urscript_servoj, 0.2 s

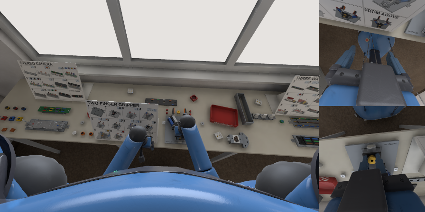R joints -18 -10 111 0 -101 -165, 360 -127 78, 0 0 -100, -4 100 0, 23. L joints -30 -19 124 0 -106 28, 283 98 111, 0 0 -100, -4 -100 0, 94. Torso joints 776. Base. Camera 98 2 886, 51 1 -86, 2 -100 0
servoj([-0.3084, -0.1727, 1.9389, -0.0015, -1.7634, -2.8785]) # right
rq_move(191) # right
servoj([-0.5253, -0.3279, 2.1727, 0.0028, -1.8434, 0.4820]) # left
rq_move(0) # left
set_torso([0.776])
set_base([0.000, 0.000, 0.0000])

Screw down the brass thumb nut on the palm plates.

servoj([-0.3074, -0.1735, 1.9433, -0.0022, -1.7679, -2.7706]) # right
rq_move(213) # right
servoj([-0.5279, -0.3285, 2.1732, 0.0022, -1.8431, 0.4844]) # left
set_base([0.000, 0.000, -0.0004])
